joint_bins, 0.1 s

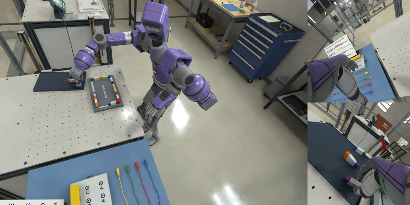R joints 111 24 -118 61 -99 96 -37, 570 -273 27, 0 0 -100, -26 -97 0, 11, tips 15 34 124, 24 61 125, 7 61 125, -10 40 62. L joints 41 84 26 108 88 -101 15, 377 442 351, 0 0 -100, -100 0 0, 96, tips 15 12 123, 21 -106 124, 4 -106 125, -13 -107 122. Torso joints 473. Base. Camera 723 791 978, -44 -49 -75, -81 57 11

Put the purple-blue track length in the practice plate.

128 128 128 128 128 128 128 0 128 128 128 128 128 128 128 128 128 128 128 128 128 128 128 128 128 128 128 255 128 128 128 128 128 128 128 128 128 128 128 128 128 128 128 128
